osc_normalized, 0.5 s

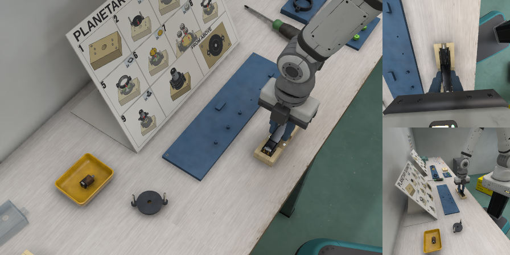R 410 -145 37, 0 1 -100, -90 43 0, 22. Base. Camera 529 542 955, 6 -58 -81, -99 -15 3

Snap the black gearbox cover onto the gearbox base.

[0.000, 0.000, 0.000, 0.000, 0.000, 0.000, 0.26, 0.000, 0.000, 0.000]
